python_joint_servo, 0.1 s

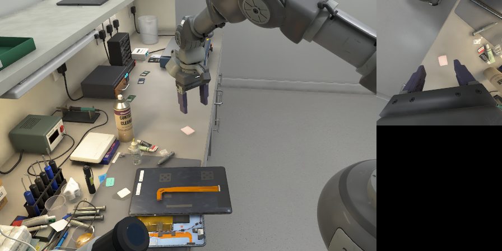R joints 65 60 -33 72 30 57 -9, 100 -603 869, -5 1 -100, 100 -3 -5, 70. Torso joints 106. Camera 610 59 1348, -49 -67 -56, -80 60 -1
arm.servo_j([1.126, 1.042, -0.569, 1.264, 0.530, 0.995, -0.156])
arm.gripper.move(0.070)
torso.move(0.106)

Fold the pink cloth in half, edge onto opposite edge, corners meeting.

finish()
